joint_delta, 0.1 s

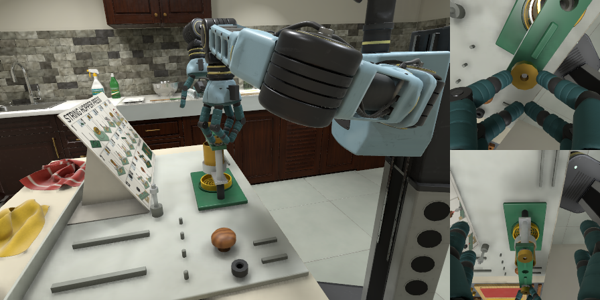R joints 114 22 -100 67 -55 93 23, 528 -70 240, -10 24 -97, -92 -38 0, 112, tips 18 -66 131, 19 66 131, -19 66 131, -19 -66 131. L joints 105 51 -85 113 -74 101 -62, 413 176 197, 0 0 -100, -60 -80 0, 22, tips 19 19 131, 19 -20 131, -19 -8 127, -19 7 127. Torso joints 658. Base. Camera 295 754 377, 19 -92 -34, -98 -18 -4

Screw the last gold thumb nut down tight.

R501500500500500501500500t500500500i500500500m500500500r500500500 L494501507494497505374485t500490497i500517494m500500500r500499500 B500500500
